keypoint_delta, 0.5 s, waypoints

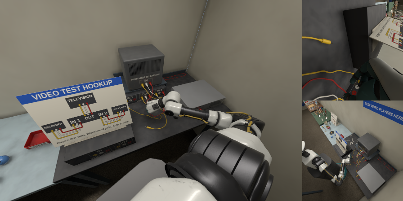R 5 562 457, -18 72 67, -88 20 -44, 11, tips 15 28 124, 15 65 125, 6 44 74, -10 40 66, -21 39 60. Base. Head -38 45. Camera 669, 1 73 69, 100 -1 0

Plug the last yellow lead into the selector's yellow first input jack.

R520521534462542434477538403i500500500m500500500r500500500l500500499 B500500500
